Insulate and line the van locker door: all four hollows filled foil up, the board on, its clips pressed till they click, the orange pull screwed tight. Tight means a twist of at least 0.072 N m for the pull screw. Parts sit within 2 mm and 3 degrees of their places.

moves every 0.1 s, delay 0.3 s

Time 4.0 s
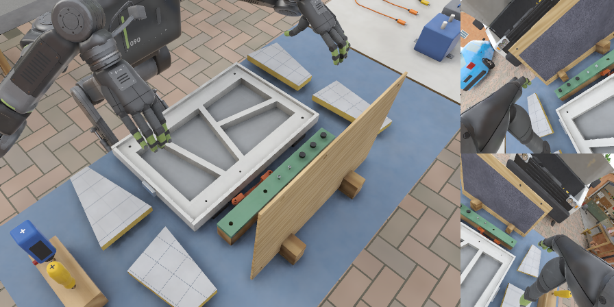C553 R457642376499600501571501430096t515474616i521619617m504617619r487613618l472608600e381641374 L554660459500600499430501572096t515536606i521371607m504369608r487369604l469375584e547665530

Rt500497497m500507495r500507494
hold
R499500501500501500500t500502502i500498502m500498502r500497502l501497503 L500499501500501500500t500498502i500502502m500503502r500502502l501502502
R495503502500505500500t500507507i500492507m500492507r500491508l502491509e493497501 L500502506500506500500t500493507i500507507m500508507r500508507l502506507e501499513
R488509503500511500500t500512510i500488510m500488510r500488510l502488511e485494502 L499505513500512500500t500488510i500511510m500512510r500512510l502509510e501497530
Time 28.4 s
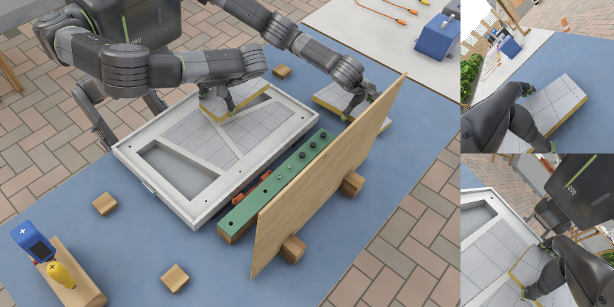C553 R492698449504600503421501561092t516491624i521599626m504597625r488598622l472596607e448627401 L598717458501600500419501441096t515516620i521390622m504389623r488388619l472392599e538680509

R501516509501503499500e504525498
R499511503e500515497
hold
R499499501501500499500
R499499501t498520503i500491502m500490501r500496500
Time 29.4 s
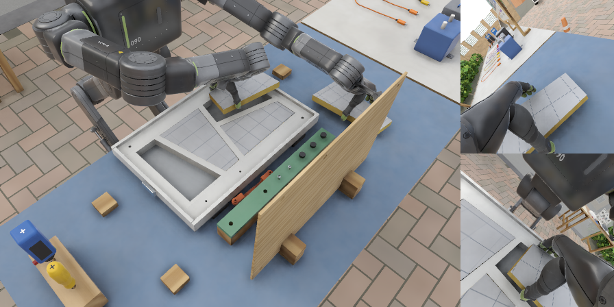C553 R495705460505600504429501570092t516491624i521599626m504597626r487598622l472596607e452636403 L598717458501600500419501441096t515516620i521390622m504389623r488388619l472392599e538680508

hold
hold
Rr500495501
R498503500499501500500 Lt500496502i500506503m500505502r500505502l500505504
R496509500498501500500e502514499
R495512500498501500500e500517497 Lt500496502i500506502m500505501r500505502
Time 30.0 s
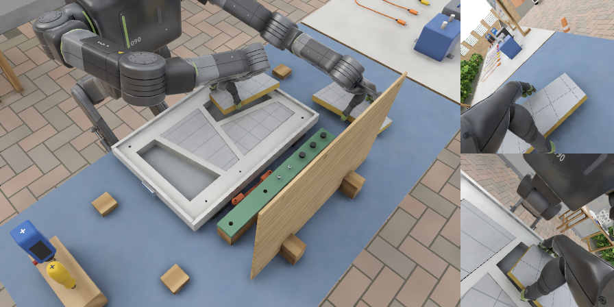C553 R496705460505600504429501570092t516491624i521599626m504597626r487598622l472596607e452636403 L598717458501600500419501441096t515516620i521390622m504389623r488388619l472392599e538680508

R495511498 Li500504501m500504500r500504501l500503502
R493506496 Lt500498501i500504500m500506500r500506500l500502501
R490502495500500500500 Lt500498501m500506500r500505500l500502501
R490499494 Lt500498501i500499499m500506501r500505500
R490499493 Lt500496501m500506500r500506500l500499500
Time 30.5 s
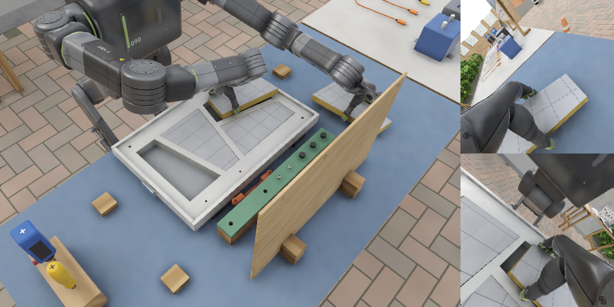C553 R494711459505600501430503571092t516491624i521599626m504597626r487597622l472596607e451641401 L598717458501600500419501441096t515512623i521402627m504397625r488397621l472398603e538680508

R493500494499500502500 Lt500501500i501492498m500506501
R497501497497500504500 Lm500505500r500505500
R500501499496500505500 Lm500505500r500506500l500504502
R500501499496500504500 Lm500505500r500506500l500504502
R500500499497500503500 Lt500501500m500505500r500505500l500505502
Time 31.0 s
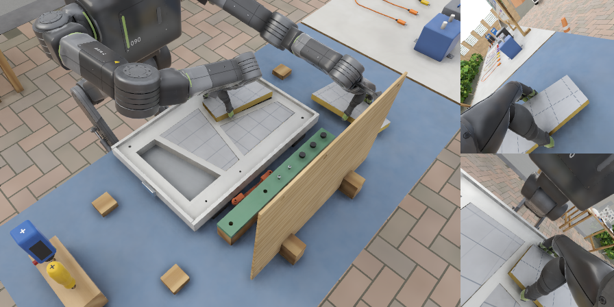C553 R490711456501600499430502571092t515491624i520599626m503597626r487598622l472596607e450640400 L598717458501600500419501441094t515511623i521397625m504407625r488406621l472399604e538680508

Lt500499500m500499500r500499500l500504502
Lt500490503i499504501m500501500r500497500
Lt500482504i499508502m500502500
Lt500480504i499510503m500506500r500501500
Ri500490502r501496500 Lt499484503m500509499r500504500
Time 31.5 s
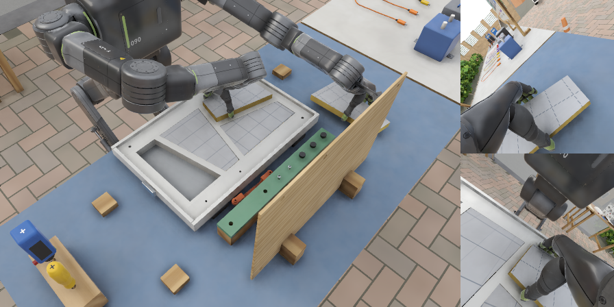C553 R490712456497600496430501571092t515491624i521599626m503597626r487598622l472596607e452640402 L598717458501600500419501441091t516510624i521399626m504409625r488407621l472407608e538680508

Lt498484503i500507501m500515499r500506501l500502501
hold
Lt498482503i500505500m501512499
Rr501495501 Lt498479504i500502500m501510499r500503500
Lr500502500
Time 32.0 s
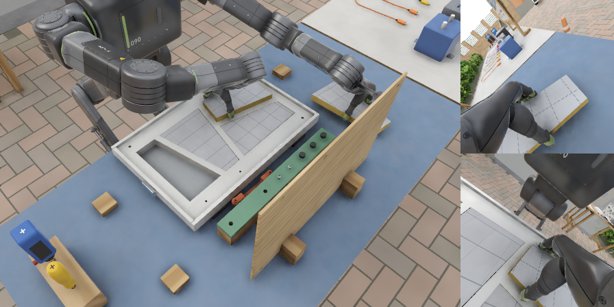C553 R490712456497600496430501571092t515491624i521599626m503597626r487598622l472596607e452640402 L598716458501600500420501441086t516509624i520407628m503410626r488409622l472408608e538680508

hold
Rt500510502i500495501m500495500r500497500
Rt501500500i500499500m500499500r500500499
Rt500499500i500501500m500501500r500501500l500501500
Rt500499500i500501500m500501500r500502500l500502499
Rt500499500i500501500m500502501r500502501l500502499
R499500499499500500500t500498500i500501500m500502501r500502500l500503499
R499500500t500494497i500509495m501511498r500510498l500507496
Rt500494497i501514493m501514496r500510497l500511494
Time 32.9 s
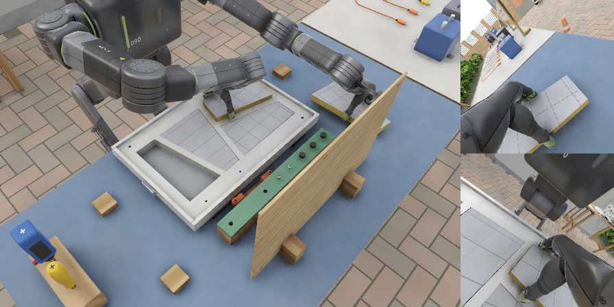C553 R490711456497600496430501571096t515488623i520602625m503600626r487601622l472596607e452640402 L598716458501600500420501441086t515509624i520407628m504410626r487409622l472409609e538680508

Rt500497498i501514493m501514495l500511493
Ri501507496m500504498l500507496
Ri500502499m500498500
hold
hold
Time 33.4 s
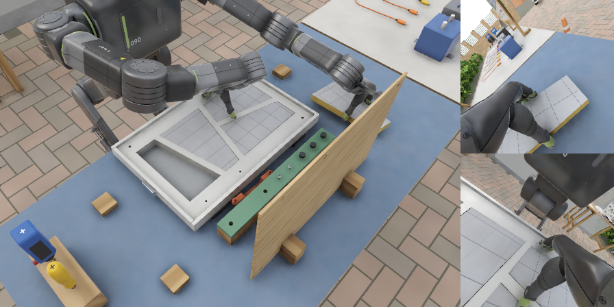C553 R490712456497600495430501571096t515482620i521612622m504614622r487611619l472610598e452640402 L598716458501600500420501441086t515509624i520407628m504410626r487409622l472409609e538680508

Ri500502499l499501499
R499492500 L498493500
R499480500 L498482501
R496467493499495500500l499503498 L497470501
R491457481498488502500 L494462502500501500500
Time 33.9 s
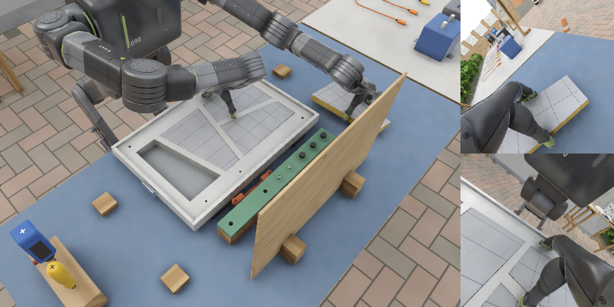C553 R490710456497600495430501571096t515483620i521611622m504612622r487611619l472607600e452640402 L598715458501600500419501441086t515509624i520407628m504410626r487409622l472409609e538680508

R488461470496482503500 L486464502500505500500e507489507
R487474464495477503500l500501499 L476471502500509500500e512486522
R487484460494475504500 L468479503500512500500e518475535
R485488455493471504500 L459486507500515500500e518472542
R482489449491467503500l499503498e488475497 L448492511500519501500e513477543
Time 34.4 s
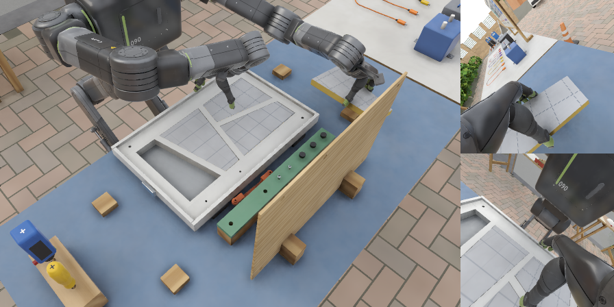C553 R486692442496599488412502547096t515483620i521610622m504612622r487611619l472608600e449629401 L590698459502600500414501449086t515509624i520407628m504410626r487409622l472409609e542674513

R480491445490464502500e482462499 L439494509501523501500e509478538
R479492445490464501500l500502498e477466495 L438492504501525501500e507473529
R479492444490464499500e469476486 L439493497500527502500e505469518
R480490441490463498500l500499500e460486477 L439495489501530502500e503475506
R481489440491464497500 L441497481501533501500e502488497
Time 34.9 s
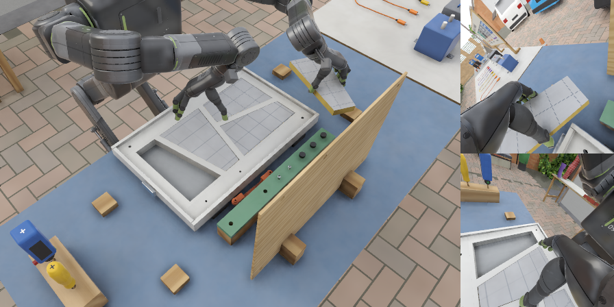C553 R477687414506596472401502485096t515483620i521610622m504612622r487611619l472610599e440615399 L562694463503600500401502486086t515509624i520407628m504410626r487408622l472409609e548660533

R480491438491464496500 L443499475501535501500e501497489
R481491438492464494500 L448501471501535501500e500501483
R481490438492464493500l500500501 L453502468501535501500e499502480
R485491439492465491500 L453503467501535500500e498503478
R492493440492466487500 L451503467500535500500e497503475
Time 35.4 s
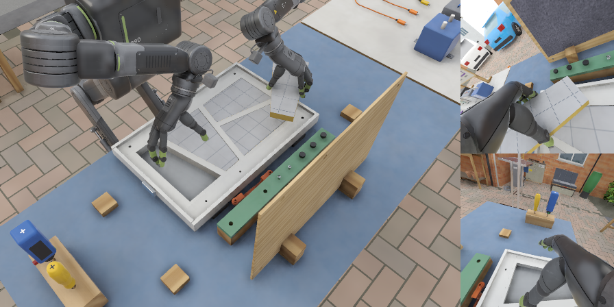C553 R469682381534589471432502426096t515483620i521611622m504612622r487611619l471609598e410609385 L534694452502600501412501547086t515509624i520407628m504410626r487408622l472409609e549654531

R503497441492467482500e415549493 L452503468500536500500e496503475
R513500442493470478500e433562497 L456502469500535500500e495502476
R524501441494475474500e459556499 L456501468500535500500e494502474
R532503444495479471500e488542497 L455501468500535500500e492502470
R530504457497484474500 L462502475499528500500e492502474
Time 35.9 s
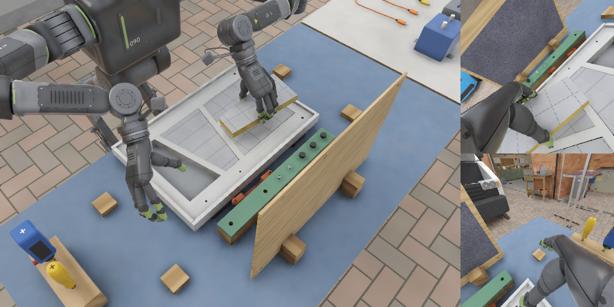C553 R472679350571570492486503401096t515483620i521611622m504612622r487611619l471609599e365628379 L510696434503600501459500591086t515509624i520407628m504410626r487408622l472409609e547655517

R522504474499490482500 L474501484499519501500
R518502484501494487500e512526495 L481500490499514501500
R518502487501495488500e510536497 L483500491499512500500t498480504r501503500
R516503485501495488500e513540498 L483501491499512500500
R517504482501495487500e517541500 L481501489500513500500
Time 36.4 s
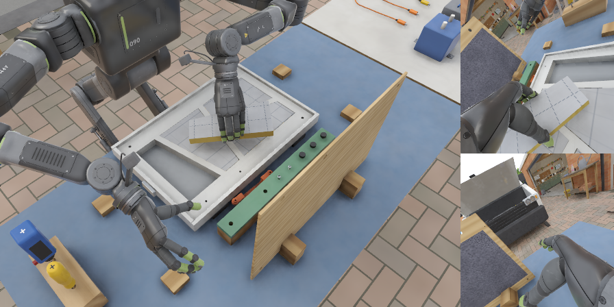C553 R485679333591541509509501400096t515483620i521611622m504611622r487611619l471609599e366644376 L495697423503600500498500600086t515509624i520407628m504410626r487408622l472409609e544656505

R524505478502493484500 L473502484500519500500
R532507474504492481500 L465502477499526500500
R529507476504493482500e550530501 L460503473499530500500
R521505483504494486500e542514501 L458501472499531499500
R512499491502497491500e528505501 L460502475499528499500
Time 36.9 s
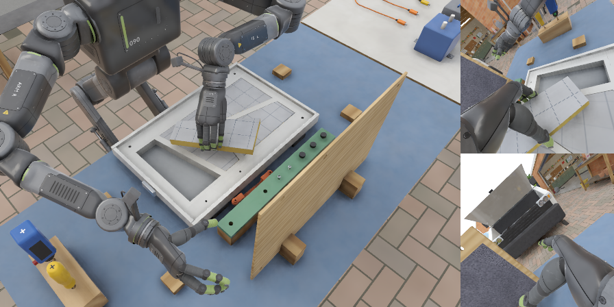C553 R499681321597511523523501403096t515483620i521611622m504611622r487611619l471609599e380665376 L480699412504600498537500593087t515510624i521407628m504410626r488408622l472409609e538657495

L467507480499522500500
R500497501 L479512488499514500500
R500499502500500500500 L491515495499507500500
L499511499t500480504
L501504501
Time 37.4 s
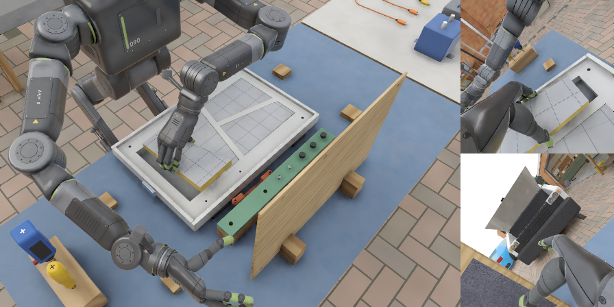C553 R503681317596500527527500404096t515482620i521611622m504611622r487611619l471609599e392669376 L464702400504600497570500572086t515509624i521407628m504410626r488408622l472409609e526659479

hold
hold
hold
hold
R501498503 L501499502
L501499503
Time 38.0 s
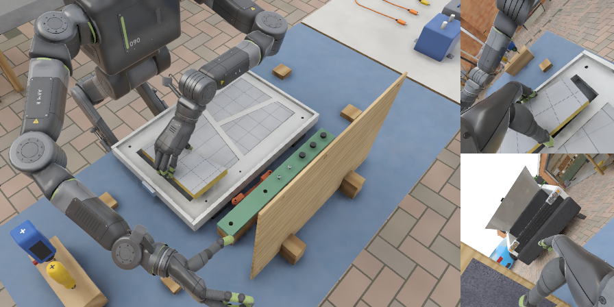C553 R504681317596500528528500404096t515482620i521611622m504611622r487611619l471609599e392669376 L463705399504600496571500570086t515509624i521407628m504410626r488408622l472409609e526661479

R500498503
hold
hold
L500499501
L500501501501499501500
L499503500503498502500
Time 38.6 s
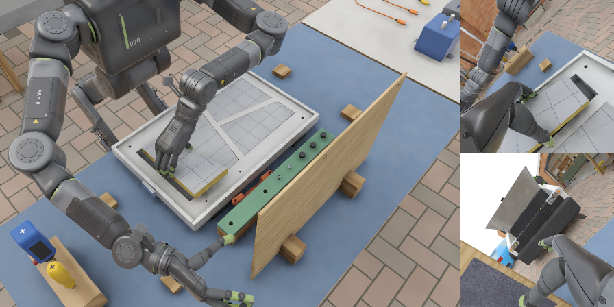C553 R504681317596500528528500404096t515482620i521611622m504611622r487611619l471609599e392669376 L464706400504600496571500570086t515509624i521407628m504410626r488408622l472409609e526661479

L498506499504498502500
L497508500503498501500
L495507503
L494503507
L492500509
L490499509
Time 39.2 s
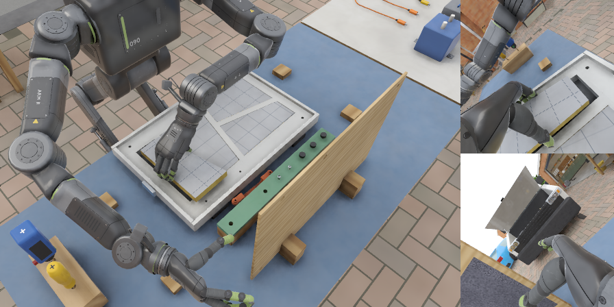C553 R504681317596500528528500404096t515482620i521611622m504611622r487611619l471609599e392669376 L462709400501600501569498572086t515509624i521407628m504410626r488408622l472409609e524663478

L492499506501500501500
L496500503503500503500
L500501501504500505500
L501501500504500505500e499503500
L501500501503500504500
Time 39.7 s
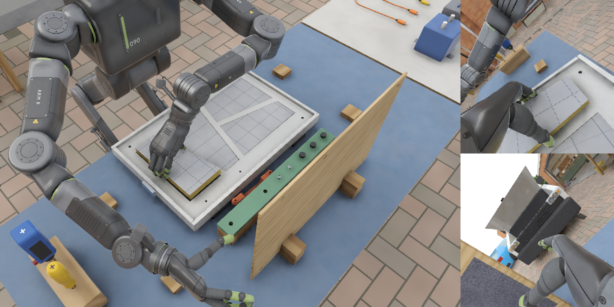C553 R504681317596500528528500404096t515482620i521611622m504611622r487611619l471609599e392669376 L458710403500600502569498572086t515509624i521407628m504410626r488408622l472409609e524664478

L501499501
hold
hold
hold
Lt499491502i500501500m500505499r500502500
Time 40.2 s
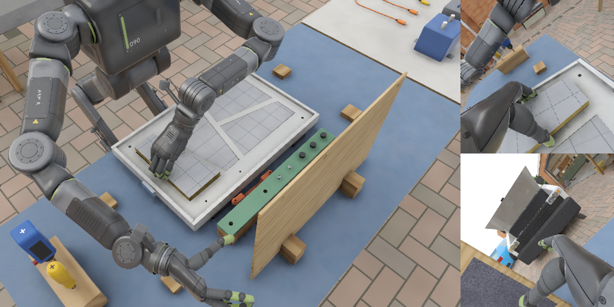C553 R504681317596500528528500404096t515482620i521611622m504611622r487611619l471609599e392669376 L458711402494600507569499572086t515509624i521407628m504409626r488408622l472409609e524665478

Lt500501500i500499500m500501500r500501500
Lm500499500r500499500l500499500
Lt500501499i500498499m500498500r500498500l500498499
Lt500501499i500497499m500498500r500497500l500497499
Lt500502499i500496499m500497500r500497500l500496498
Lt500508497i500484494m500488500r500489500l500493497
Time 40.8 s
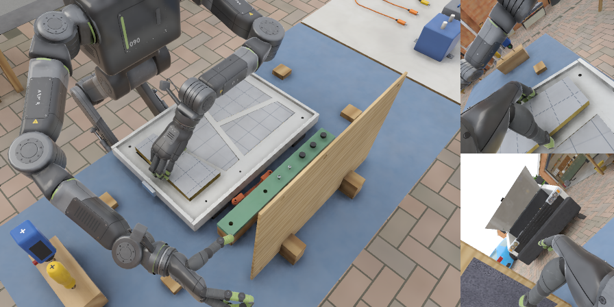C553 R504681317596500528528500404096t515482620i521611622m504611622r487611619l471609599e392669376 L458711402494600507569499572089t515511623i521406628m504407626r488407622l473409609e524665478

Lt500506497m500483497r500486498l500488494
Lt500503499i501486495r500487497l500488494
hold
hold
Li500496498l499496498
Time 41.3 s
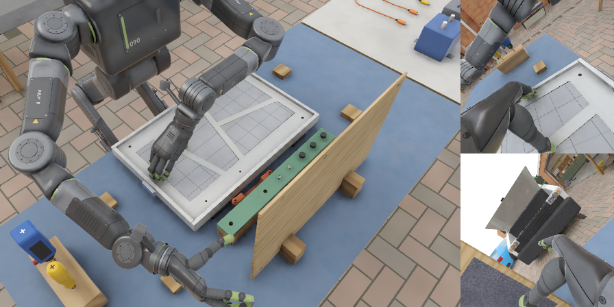C553 R504681317596500528528500404096t515483620i521611622m504611622r487611619l471609599e392669376 L458711403494600507569499572096t515517620i521395624m504391624r488392620l473398604e524665478

hold
Ll499496498
Li500495498
hold
Li500497498
Li500501500
Li500501500
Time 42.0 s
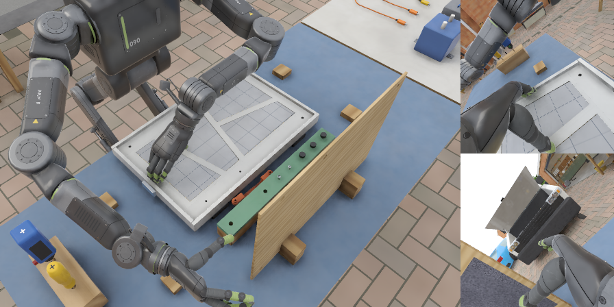C553 R504681317596500528528500404096t515482620i521611622m504611622r487611619l471609599e392669376 L458711402494600507569499572096t515517621i521389622m504389623r488389619l472391599e524665478

hold
L500492501
L499481501
L505468504500498501500
L516459509501494502500
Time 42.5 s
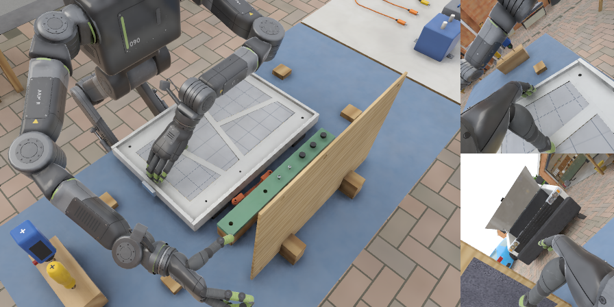C553 R504681317596500528528500404096t515482620i521611622m504611622r487611619l471609599e392669376 L458710402494600507569499572096t515517621i521390622m504389623r488389619l472391599e524665478

L531462517502488503500e523480521
L545475526503482505500e531487537
L555485531504479507500e534496549
L560490533504478507500e532500555
L561491534503477507500e527501558
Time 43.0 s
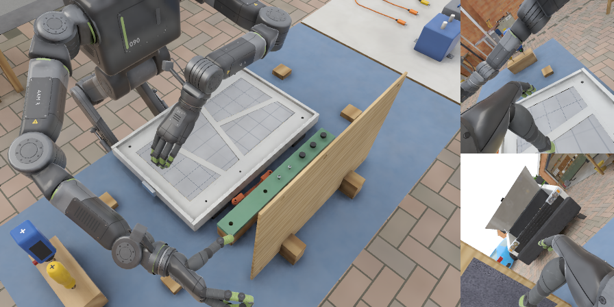C553 R504681317596500528528500404096t515482620i521611622m504611622r487611619l471609599e392669376 L468694408489599508559500581096t515517621i521389622m504389623r488389619l472391599e534656487

L558489533502478507500e521499559
L557488534502478508500e515498559
L557490536502478508500e510499560
L556492535501478507500e506499560
L557493534500478507500e501498557
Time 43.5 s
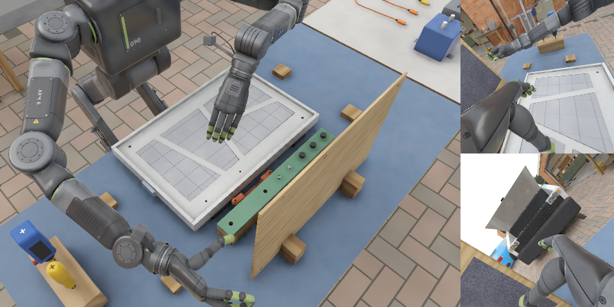C553 R504681317596500528528500404096t515482620i521611622m504611622r487611619l471609599e392669376 L502688428471596504516501599096t515517621i521389622m504389623r488389619l472391599e548656520

L556493535499478508500e496499555
L556493536498478507500e493495553
L557493537498477507500
L557493535497478507500
L559492530495477508500
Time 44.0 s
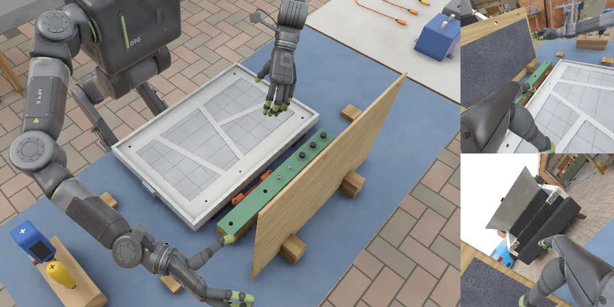C553 R504681317596500528528500404096t515483620i521611622m504611622r487611619l471609599e392669376 L529684445460591490478501598096t515517621i521389622m504389623r488389619l472391599e547655552

L562493522493476510500
L563495510490476514500
L561498496485476516500
L557501483481477517500
L551502474477479517500e505517480
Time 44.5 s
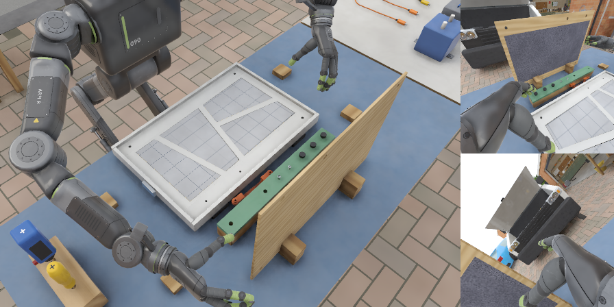C553 R504681317596500528528500404096t515482620i521611622m504611622r487611619l471609599e392669376 L561681459455581462438502579096t515517621i521389622m504389623r488389619l472391599e542654568

L547504464474480516500e506524470
L544506456473482515500e505536457
L539509454473483513500e501546448
L535507456474484510500e493548444
L527506465479487507500
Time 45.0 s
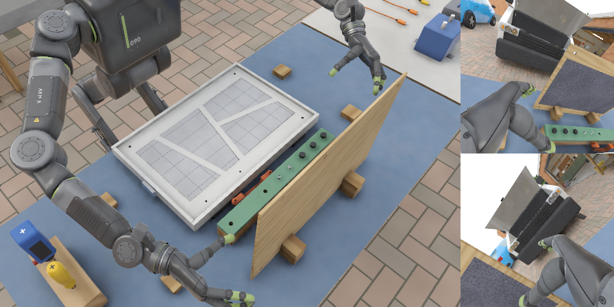C553 R504681318596500528528500404096t515482620i521611622m504611622r487611619l471609599e392669376 L592681440459536416410502545096t515517621i521389622m504389623r488389619l472391599e545666554

L517505476485491505500
L508502487491494502500
hold
hold
L498498499499500500500
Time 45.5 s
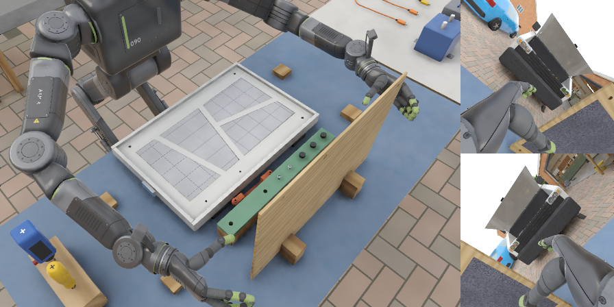C553 R504681317596500528528500404096t515482620i521611622m504611622r487611619l471609599e392669376 L606683424475502403403502525096t515517621i521389622m504389623r488389619l472391599e540685531

hold
hold
R504499505t500505503i500490503m500495503r500496503l501492505 L495498496t500493503i500507503m500505502r500504503l500505503
R508499510t500511504i500484503m500489503r500490503l501488507e503502501 L490497491t500487503i500512503m500511502r500510503l500509506
R511500515t500512504m500488502r500488502e503502501 L486497487t500487503i500512503m500511502r500512502l500509506
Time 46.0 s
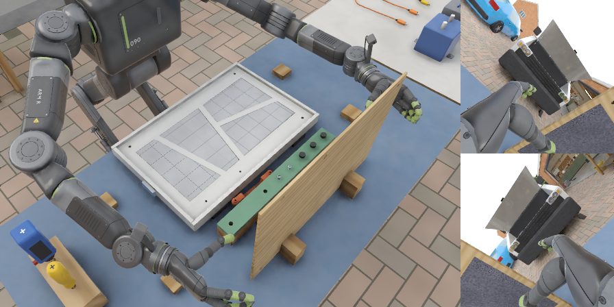C553 R504681317596500528528500404096t515482620i521611622m504611622r487611619l471609599e392669376 L606683423476499403403502524096t515517621i521389622m504389623r488389619l472391599e539685530

R511500516t500511502i501491500m500489501r500489500l500492504e503503501 L485497487i500508501m500510501r500511500l500507504
R512500515t500506500i500491499m500489500r500488500l500490504e505504502 L484498487t500498500i500509500m500511500r500511500l501506503
R511500514t500502500i500489500m500488500r500488500l500489503e505505502 L486499488i500512500m500512500r500512500l501508503
R509499512t500505500i500489500m500488500r500487500l500489501e504506502 L489499490t500497500i500512500m500512500r500512500l500511503
R507499510t500511500i500494500m500488500r500488500l500490500e504506502 L491499492t500491500i500513500m500512500r500512500l500509502
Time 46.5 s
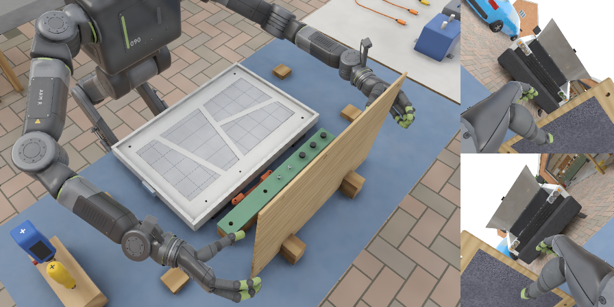C553 R509682323596500528528500404083t515496625i521592626m504597625r487597621l472595607e393670377 L600683417476499403403502524085t515503625i521404625m504403625r488403622l472402606e539685530

R504498506t500512500i500495500m500489500r500495500l500497500e503503501 L494499496t500488500i500505500m500510500r500510500l500507501
Rt500511500i500495500m500495500r500495500l500497500e502501500 Lt500489500i500505500m500505500r500505500l500505500
R499498501t500510500i500496500m500497500r500496500l500499500 Lt500489500i500503500m500503500r499503500l500505500
Rt500504500i500497500m500498500 Lt500499500i500502500l500504500
Ri500499500m500499500 Lt500493500i500506500m500504500r500501500
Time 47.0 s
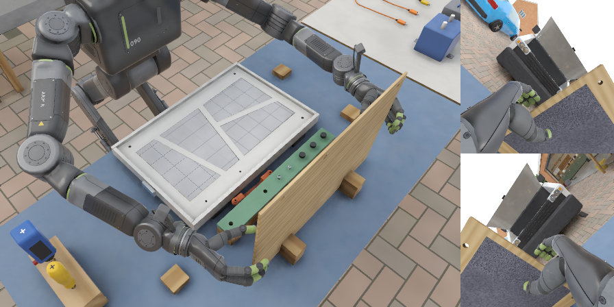C553 R513682328596500528528500404053t515510625i521578625m504578625r487580622l472580609e394673377 L596683412476499403403502524055t515492624i521421625m504422625r488422622l473417609e540685529

Rt499500500 Lt500497500i500501500m500501500
Rt500508499i500497499m500498499 Lt500494500i500502500m500501500
Rt500502500i500501500m500501500 Lt500498500i500498500m500499500
Rt500501500m500501500 Lm500499500
hold
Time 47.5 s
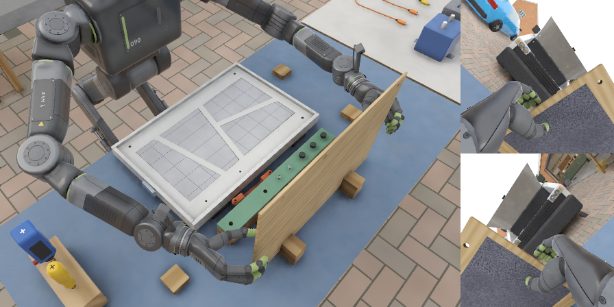C553 R513682328596500528528500404046t515514625i521575625m504576625r487577622l472579609e394673377 L596683412476499403403502524044t515484625i521425625m504425625r488423622l473421609e540685529

R499499501
hold
Rt500505500i500495500m500495500r500495500l500496500 Lt499495500i500505500m500505500r500505500l500504500
hold
Rt500505500i500495500m500495500r500495500l500496500 Lt500495500i500505500m500505500r500505500l500504500
Rt500504500i500495500m500495500r500495500l500496500 Lt500495500i500505500m500505500r500505500l500504500
Rt500504500i500495500m500495500r500495500l500496500 Lt500495500i500505500m500505500r500505500l500504500
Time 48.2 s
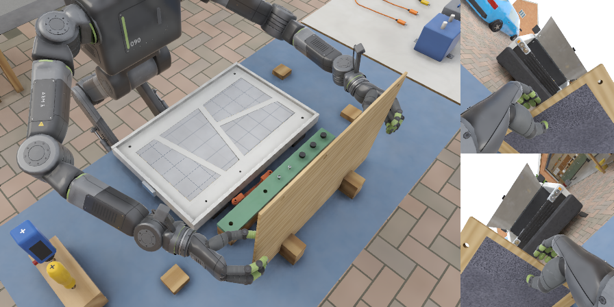C553 R513682328596500528528500404037t515521624i521573625m504573625r487573622l472576609e394673377 L596683412476499403403502524037t515479625i521428625m504428625r488427622l473424609e540685529

Rt500504500i500495500m500495500r500495500l500495500 Lt500495500i500505500m500505500r500505500l500504500
Rt500504500i500495500m500495500r500495500l500495500 Lt500495500i500505500m500505500r500505500l500504500
Rt500504500i500495500m500495500r500495500l500495500 Lt500495500i500505500m500505500r500505500l500505500
Rt500505500i500494500m500495500r500495500l500494500 Lt500495500i500505500m500505500r500505500l500505500
Rt500505500i500494500m500495500r500495500l500494500 Lt500495500i500505500m500505500r500505500l500505500
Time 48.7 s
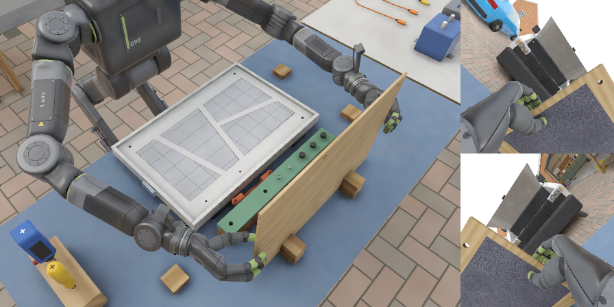C553 R513682328596500528528500404022t515527625i521564626m504565625r487564622l472568609e394673377 L596683412476499403403502524020t515471625i521436625m504436625r488435622l473431609e540685529

Rt500505500i500494500m500495500r500495500l500494500 Lt500495500i500505500m500505500r500505500l500506500
Rt500505500i500494500m500495500r500495500l500494500 Lt500495500i500505500m500505500r500505500l500506500
Rt500505500i500494500m500495500r500499500l500494500 Li500506500m500505500r500506500l500506500
Rt500505500i500494500m500495500r500501500l501494500 Lt500500499i500506500m500505500r500503500
Rt500500499i500499499m500495500l501500500 Lt500496499i500503500m500501500l500502500
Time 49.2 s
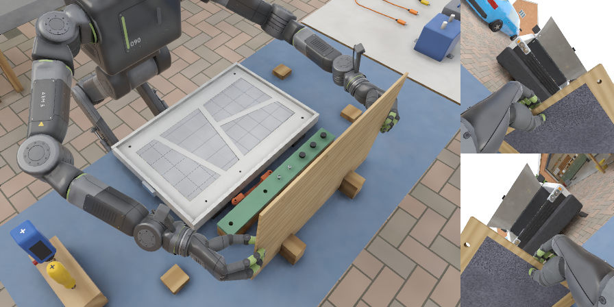C553 R513682328596500528528500404007t515534625i521556626m504557625r487558622l472559610e394673377 L596683412476499403403502524007t515466625i521444626m504444626r488443622l472439610e540685529

Rt500509497i500493497m500499499r500498499l501498499 Lt502482494i500507497m500502498r500503499l501502499
Rt502523491i499486494m500496497r501497499l500498499 Lt503469488i499513494m500505497r500504498l501502499
Rt504533485i498481492m501493495r501496498l500498499 Lt505462481i499517491m501509495r501505498l501503499
Rt504535483i498480491m501491495r501496499 Lt504464482r501506497l500502499
Rl500498500 Li497517491m501510495l500503499
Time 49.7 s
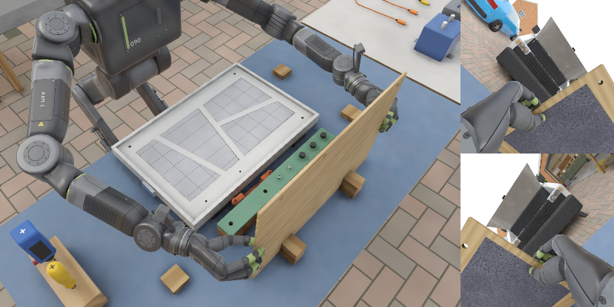C553 R513682328596500528528500404003t515536624i522554626m504554625r488557621l472557609e394673377 L596683412476500403403503524003t515464625i521446626m504446625r487444622l472441609e540685529

Ri495480491 Lm500509495
Rt504532484i498479490r500495498l500497499 Lt504465483i495518492
Rl501496499
R499492501 L500492501
R499481501 L500481501
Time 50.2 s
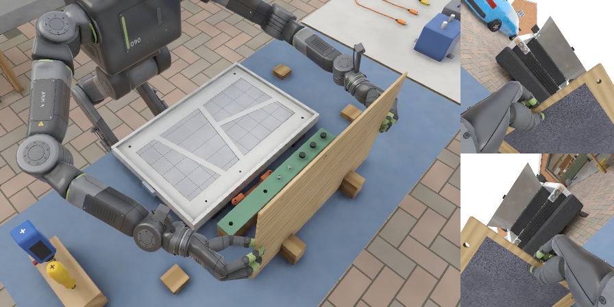C553 R513682328596500528528500404002t515537624i521554626m505554625r488557622l472557609e394672377 L595683412475500403403503525002t515463624i519446625m504446625r487444622l472440609e540685529

R499464502 L500467501
R499452502 L499457502t505465482i492519490l501503499
R499446503 L498449502500499501500
R498446504502501501500 L498447502501499502500
R497456506504501503500t506532484i500478490m500491495 L494455504503499503500t508466483i499520491m501510495l503502500
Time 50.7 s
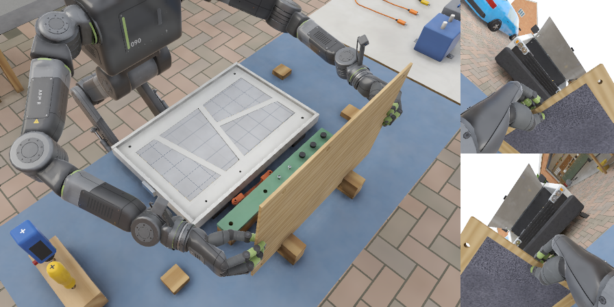C553 R513667328596501528528500404001t514537624i519554626m505554625r487556621l471556609e391665375 L596669412475499403403502525002t514463624i523446625m504446625r487445622l472441609e545674532

R494473510506501504500 L490473509506500505500
R492485514507500505500 L488485513507500507500
R491488516507500506500 L486489514507499508500t507467484i499521490l500502499
R488489518508501508500 L483491515509499509500
R484494522511501510500 L480495518511500510500
